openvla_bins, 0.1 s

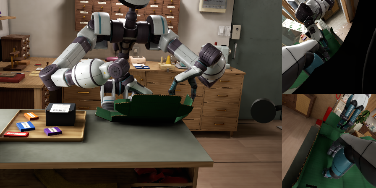R 9 93 1595, -2 97 24, 99 4 -10, 55, tips 21 21 153, 30 96 155, 6 96 154. L 207 22 1587, -2 97 25, 100 0 6, 60, tips 21 -15 153, 30 -95 155, 6 -96 155. Base. Camera 1361, 6 -97 -24

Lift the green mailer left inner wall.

128 128 128 128 128 128 125 128 128 128 128 128 128 128 128 128 128 123 127 128 128 128 129 128 128 128 128 128 128 128 128 128 128 128 128
